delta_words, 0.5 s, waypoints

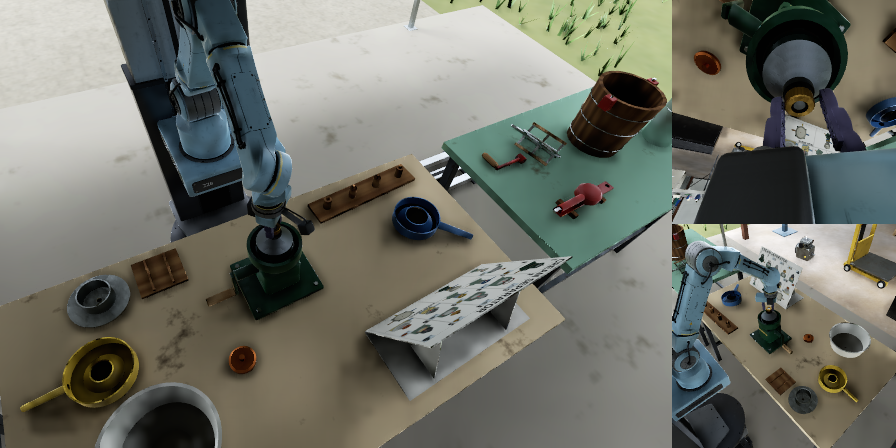R -79 732 512, 0 100 -1, 29 1 96, 36. Base. Camera 973, 7 80 59, 100 -9 0

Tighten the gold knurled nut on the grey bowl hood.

R right 16 away 2 ccw 60 B500500500
